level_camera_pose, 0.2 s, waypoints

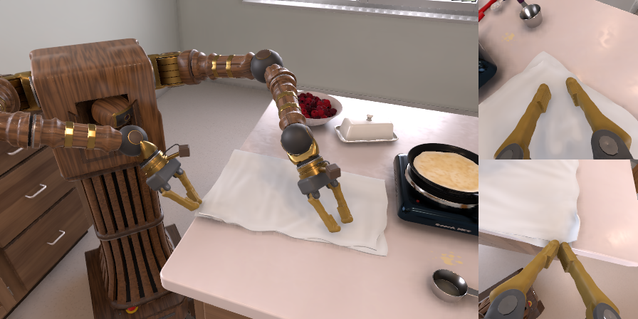R -105 584 633, 67 71 -24, -33 0 -94, 0. L 232 570 562, 46 69 -56, -78 0 -63, 29. Camera 1514, 1 58 81, 100 -1 0
R474646408567571476467500406000 L558642390546569444422500437029

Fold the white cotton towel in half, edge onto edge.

R475648408567571476467500406000 L558645390
